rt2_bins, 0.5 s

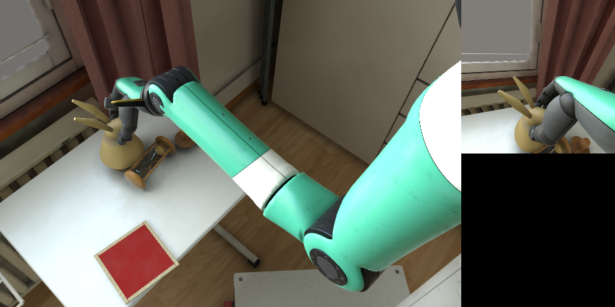R 492 -406 789, 41 10 -91, 24 -97 0, 41, tips 22 25 153, 30 85 154, 6 87 154. Camera 277 177 1525, -3 -56 -83, -100 5 0

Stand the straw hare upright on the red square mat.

0 128 128 168 128 130 131 200 128 128 128 128 128 128 128 128 128
